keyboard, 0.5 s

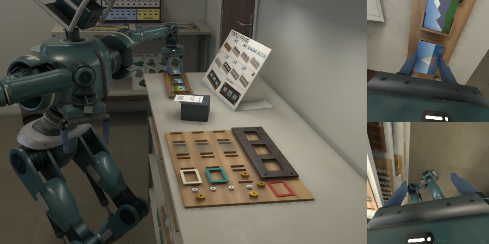R -263 573 1172, 0 100 0, -84 0 -54, 110. L -26 664 2248, 11 99 -5, -99 10 -13, 56. Base. Camera 1513, 1 39 92, 100 -3 0

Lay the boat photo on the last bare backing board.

L> d2 f3 x9
